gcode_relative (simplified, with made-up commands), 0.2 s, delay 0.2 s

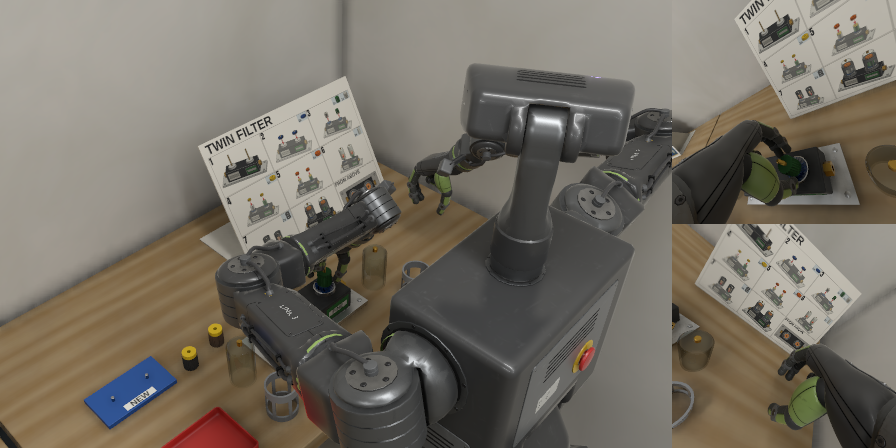R 426 -411 953, 0 1 -100, 100 -2 0, 42, tips 15 18 125, 23 75 125, 6 75 125, -10 40 66, -21 39 60. L 460 -132 920, 1 0 -100, -94 -34 0, 36, tips 14 -21 124, 24 -72 125, 7 -73 125, -10 -40 60, -22 -41 54. Base. Camera -261 610 1862, 53 -57 -62, -73 -69 1

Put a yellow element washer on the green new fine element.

T1 G91 G1 X0.0 Y0.0 Z0.0 A0.0 B0.0 C0.0 S42.6
T2 G91 G1 X0.1 Y-0.3 Z2.2 A0.0 B0.0 C0.0 S48.3
T2 M100 (thumb) 1.1 7.7 0.0
T2 M100 (index) -0.1 -7.7 0.1
T2 M100 (middle) 0.0 -6.9 0.0
T2 M100 (ring) 0.2 0.2 1.6
